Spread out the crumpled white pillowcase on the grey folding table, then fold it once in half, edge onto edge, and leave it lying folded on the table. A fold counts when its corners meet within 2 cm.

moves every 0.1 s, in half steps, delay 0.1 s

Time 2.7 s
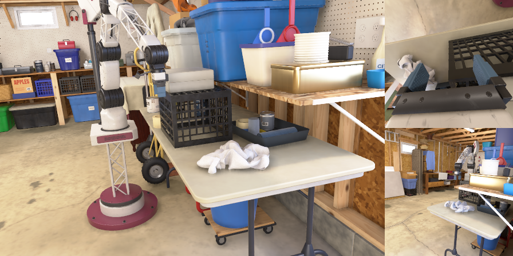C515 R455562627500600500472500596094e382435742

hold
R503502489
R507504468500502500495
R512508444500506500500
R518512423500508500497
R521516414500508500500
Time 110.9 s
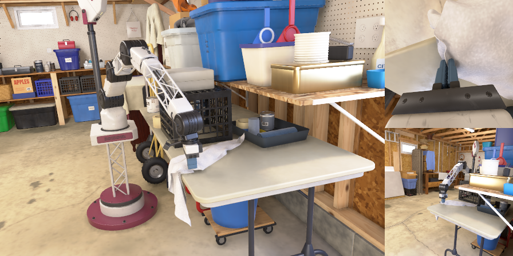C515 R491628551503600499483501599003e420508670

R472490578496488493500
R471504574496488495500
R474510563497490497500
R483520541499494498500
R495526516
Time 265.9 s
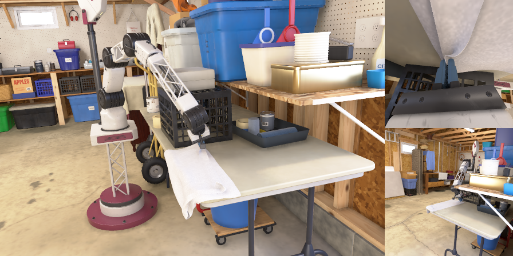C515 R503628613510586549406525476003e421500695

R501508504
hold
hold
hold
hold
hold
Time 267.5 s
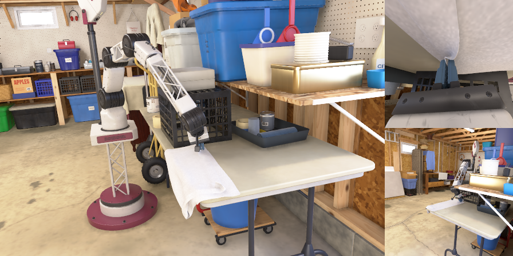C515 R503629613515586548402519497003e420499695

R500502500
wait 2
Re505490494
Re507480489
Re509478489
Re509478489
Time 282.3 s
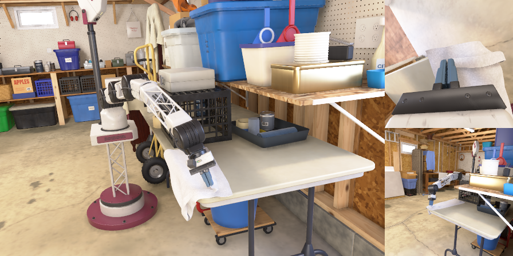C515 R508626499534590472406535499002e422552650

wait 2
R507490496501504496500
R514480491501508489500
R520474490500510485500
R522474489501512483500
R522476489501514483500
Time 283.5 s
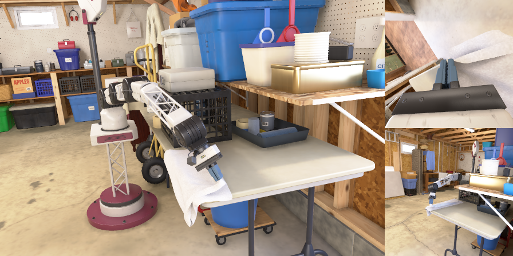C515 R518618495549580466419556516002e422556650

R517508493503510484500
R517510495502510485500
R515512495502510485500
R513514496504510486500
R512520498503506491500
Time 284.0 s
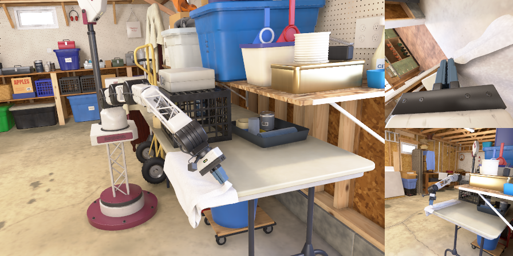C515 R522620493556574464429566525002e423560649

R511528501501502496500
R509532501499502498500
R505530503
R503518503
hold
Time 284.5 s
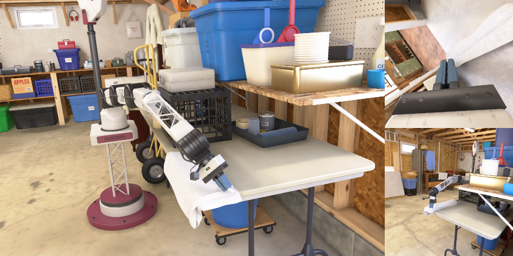C515 R524628494557573463431567526002e424563649

R500500500
R500502500
hold
hold
hold
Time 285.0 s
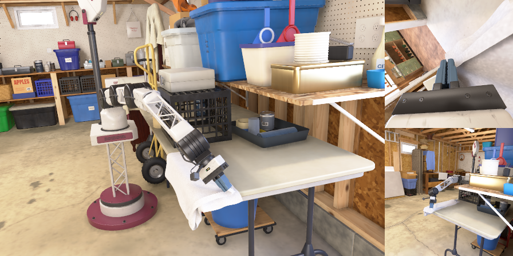C515 R524627494557573463431567526002e424563649

hold
hold
hold
hold
hold
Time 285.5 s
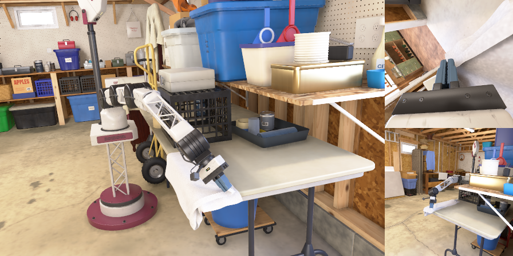C515 R524628494557573463431567526002e424563649

hold
hold
hold
hold
hold
hold
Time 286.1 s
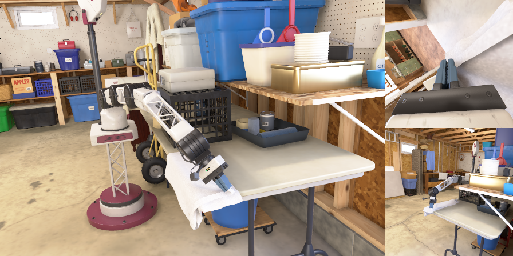C515 R524628494557573463431567526002e424563649

R493506504501500504500
R485512507502500506500
R484512509502500506500
R486512509502500508500
R491512505
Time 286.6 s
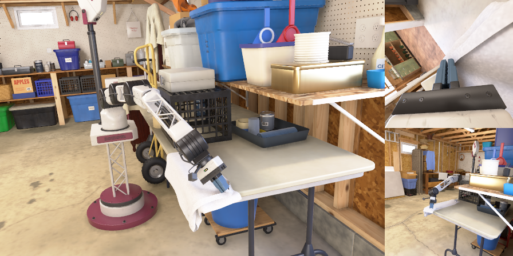C515 R521630496554576464428564527003e423559650

R496506501
hold
hold
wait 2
R500504500501500502521
hold
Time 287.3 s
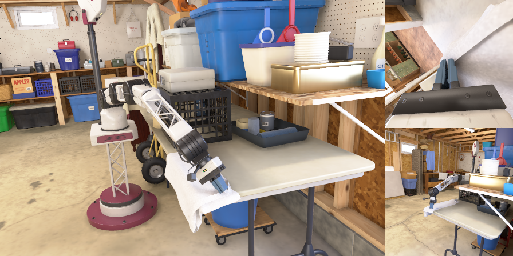C515 R520630496554576464428564527003e423559649

R500502500
hold
R500502500
hold
hold
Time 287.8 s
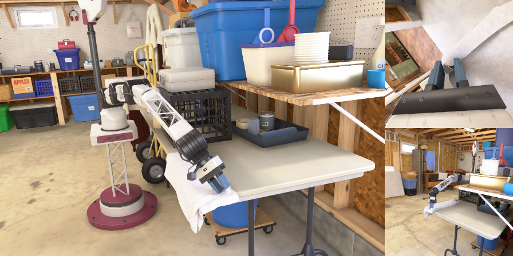C515 R520629496554576464428563528023e423559650

hold
R500506500
hold
R500502500
R498484501
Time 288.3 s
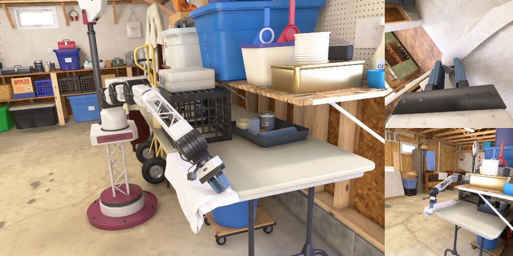C515 R520629496553577464428563528023e423559650

R495462506500500500508
R490448520503500503500
R481454539507500510525
R470472564512500517500
R460488586516500524523
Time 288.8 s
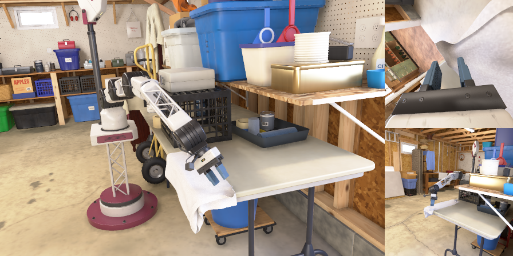C515 R517620502550580467425559530049e422539654

R456498600517500528500
R454498602517500528522
R455498604520500529500
R455500604520500529514
R458506601519500528500e501426537
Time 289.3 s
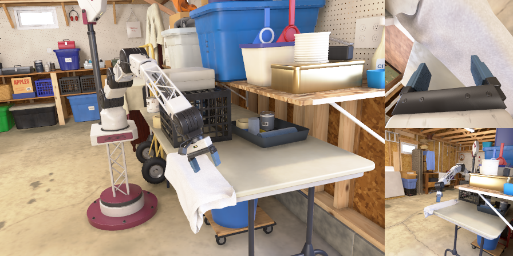C515 R505619529528594481414534537091e420512666

R461514596519500526500
R465526590518498524500
R470530585515498521500
R474534579512500519500
R478532572512500517500
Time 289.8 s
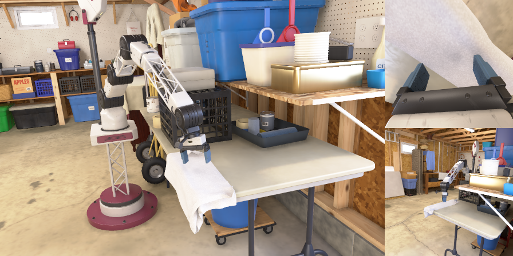C515 R496624553508600495409510540094e421499674

R485530551509500514500
R492530528505500509500
R496526514503500503500
R498524507
R501516504
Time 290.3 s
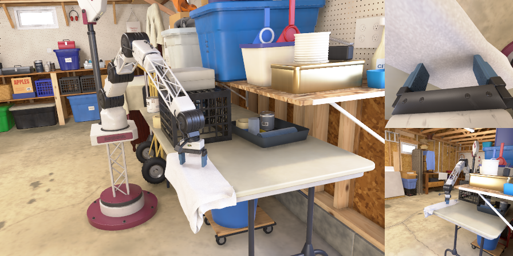C515 R493632563500600500409500540094e423499675

R501506502
hold
hold
R500504500
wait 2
R519504507
R538504513
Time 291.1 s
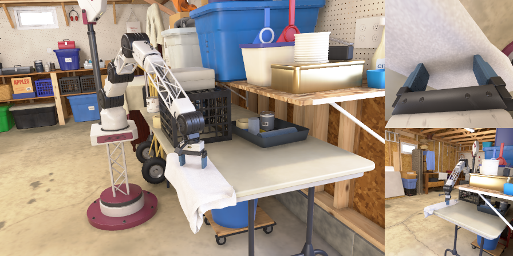C515 R493633563500600500409500540094e423500676

R550504520
R553504521
R555504521
R557504520
R557504520
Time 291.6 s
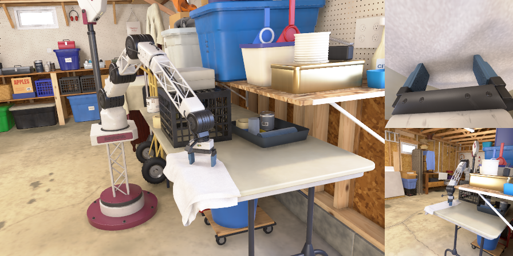C515 R506633568500600500409500541093e430503678

R557504520
R557504520
R555504521
R555504521
R557504520
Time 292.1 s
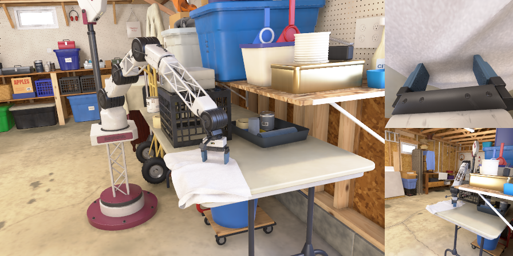C515 R521633573500600500409500541093e438507681

R550504520
R543504516
R526504511
hold
hold
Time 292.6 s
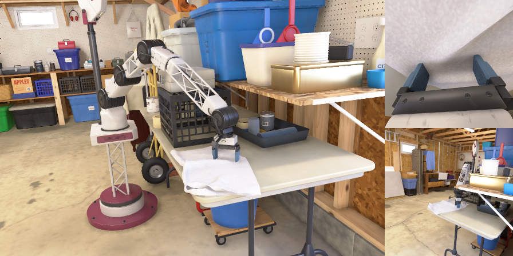C515 R531633577500600500409500541094e442509683

R500504500
hold
R500504500
hold
R499504496500506500500
R498504494500510500500
R496504493501514502500
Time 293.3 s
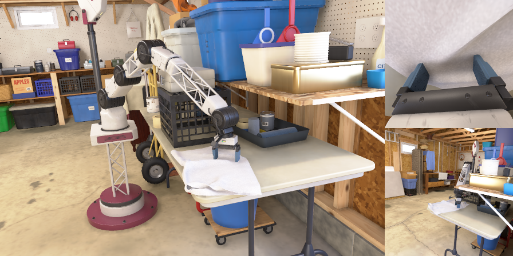C515 R531633577501600500410501544094e442509683

R495504491501516502500
R495504489500516500500
R495504491500514500500
R493504492500514500500
R495504491500516500500
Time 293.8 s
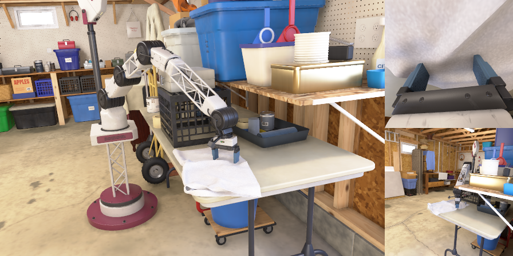C515 R530633574501600500417500556094e442510682

R495504491501516502500
R495504491501516502500
R495506491500516500500
R493506492500516500500
R493506492500516500500
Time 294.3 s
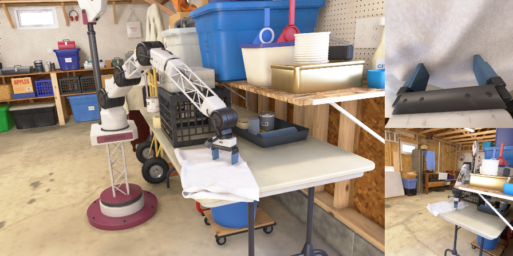C515 R529633572500600500426500567094e441511680

R493504492500514500500
R495504491500514500500
R496504493501512502500
R496504495501508502500
R497502497
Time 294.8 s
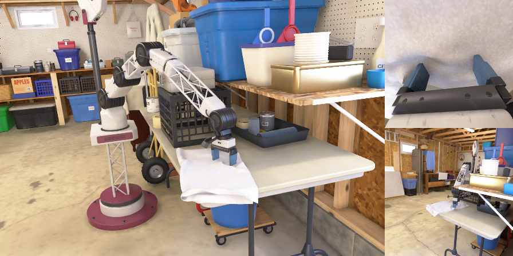C515 R528633570500600500434500575094e441512679

R494484495500498500500
R489464491500494500500
R482454483500488500500
R473464475500482500500
R465480467500474500500
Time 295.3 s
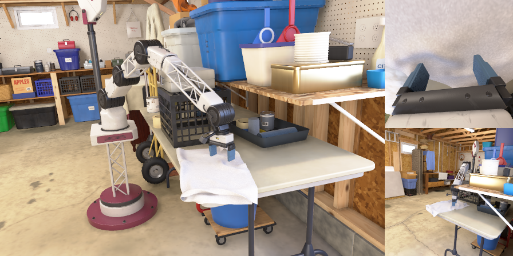C515 R524625567500600500428500569094e437509679

R458488461500466500500
R453494458500464500500
R453494458500466500500
R455494457500466500500
R455494457500464500500
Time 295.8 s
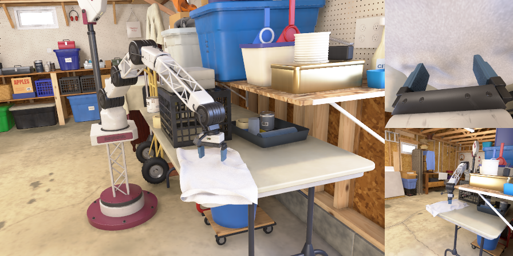C515 R512623556500600500409500543094e431509674

R455494457500464500500
R458494461500468500500
R465494467500474500500
R474496477500482500500
R488498489500490500500
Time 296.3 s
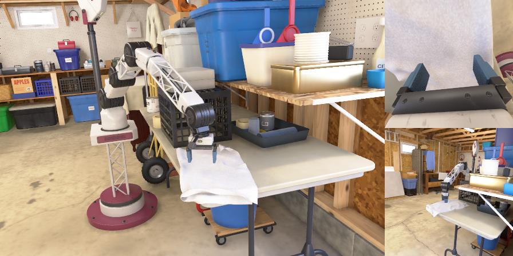C515 R502621547500600500401500517094e426511669

hold
hold
hold
R491498519500500500482
R484496543500500500460
R474494565500500500460
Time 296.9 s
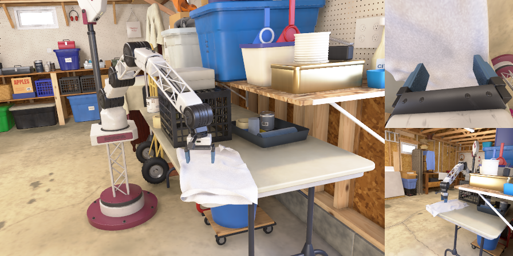C515 R500621549500600500401500515094e424506672

R467498584500500500460
R464498593500500500460
R465504597500500500460
R467514594501500502460
R470524591501500502460
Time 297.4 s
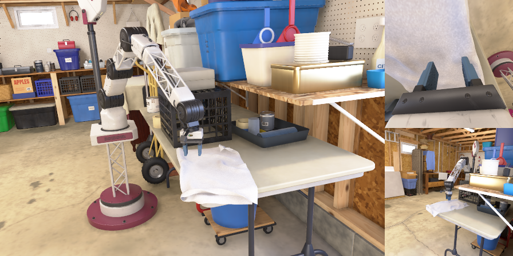C515 R491621572501600500401501515037e419486685

R474530579502500499470
R480528565
R486530542
R494528521
R499530509501500502500
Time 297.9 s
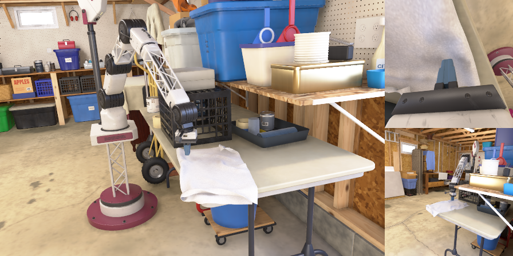C515 R486629589501600500401501515000e418481690

R501528502
R500516500
R503506501500502500500
R517506507503506501500
R534504515505512503500
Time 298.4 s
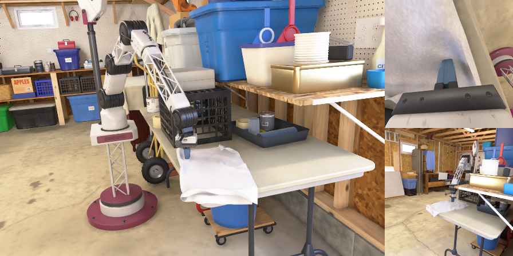C515 R486633590500600500401500516000e420483689

R546502519507516502500
R550502520509518501500
R554502519509518503500
R555502516509520503500
R557502514509520503500
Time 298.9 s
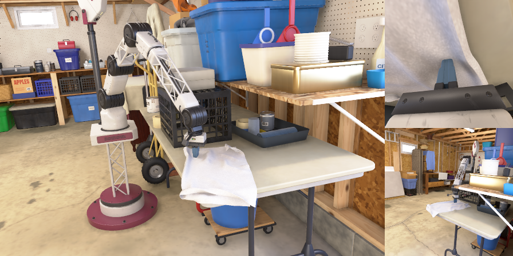C515 R498633594498600506405496529000e426486690

R555502510508520504500
R557502507505518503500
R556504505504518499500
R556504504503520495500
R557504501500520494500
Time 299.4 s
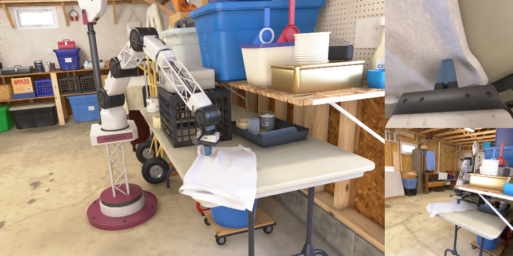C515 R514632596498599512412493548000e435494690

R558504497498520492500
R557504495498520492500
R556504493498520492500
R556502491500520492500
R551502488500518492500
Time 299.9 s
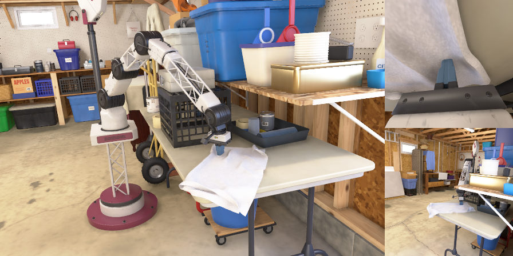C515 R529632595507599510422499563000e440499690

R541504491498514492500
R525504494
R510500499
R502482499
R499460496
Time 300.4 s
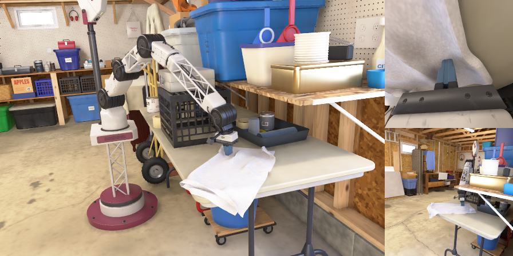C515 R536632594511599508428502569000e442501690

R491450478497494499500
R480458456492488496500
R467474429486482496500
R461482408482476495500
R456490399479472494500
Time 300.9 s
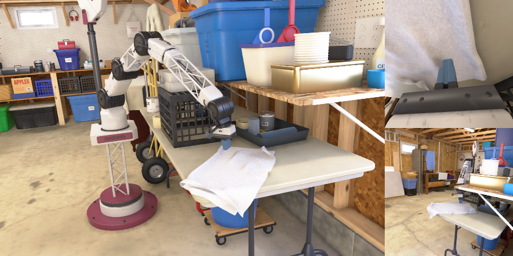C515 R531622582513599502421509561000e436499686

R456490399479472492500
R454488401479472494500
R458490406481474493500
R466492425484480495500
R477496446489486497500
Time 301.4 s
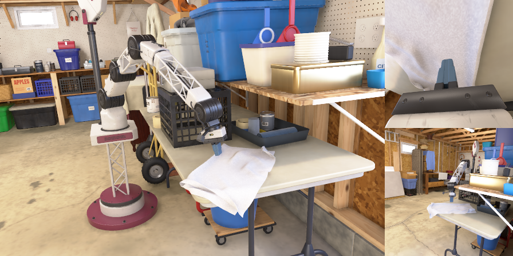C515 R519619556520597489410523536000e429504677

R489496472493492498500
hold
R500500500
hold
R499500498
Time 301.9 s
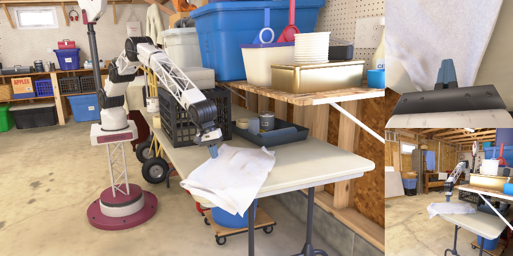C515 R517619550522597486408525531000e427504676

R497506482497498497500
R492514461494496494500
R486524435490494488500
R485528419487492485500
R484528421487492485500
